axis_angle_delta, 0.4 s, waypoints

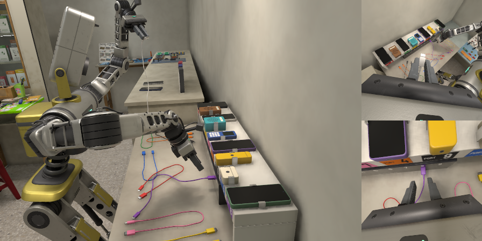R 519 -130 110, 48 8 -87, 16 -99 0, 30. L 317 331 534, 51 -57 -65, -75 -67 -1, 15. Base. Camera 472 -953 610, -1 93 -37, 100 -1 -6

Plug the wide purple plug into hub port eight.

right position: -3.7 0.2 2.1; rotation: -0.02 0.04 1.00 25.7
left position: 0.0 0.0 0.0; gripper: 0.0
base: 0.0 0.0 0.0
